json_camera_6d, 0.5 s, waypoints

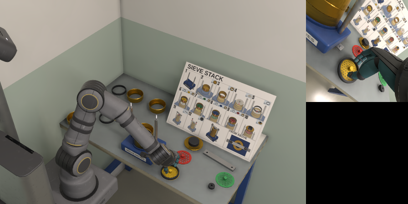R 69 264 1489, -2 76 65, 57 -53 63, 35, tips 13 15 105, 18 63 105, 3 63 106. Base. Camera 1207, 1 -76 -65
{"arm": {"position": [0.069, 0.264, 1.489], "rotation": [-0.821, -0.383, 0.423, 0.570, -0.530, 0.628], "gripper": 0.035, "thumb": [0.013, 0.015, 0.105], "index": [0.018, 0.063, 0.105], "middle": [0.003, 0.063, 0.106]}, "base": [0.000, 0.000, 0.000]}

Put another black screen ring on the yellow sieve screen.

{"arm": {"position": [0.068, 0.265, 1.489], "rotation": [-0.821, -0.382, 0.423, 0.570, -0.530, 0.628], "gripper": 0.081, "thumb": [0.013, -0.013, 0.102], "index": [0.018, 0.092, 0.102], "middle": [0.003, 0.092, 0.103]}, "base": [0.000, 0.000, 0.000]}
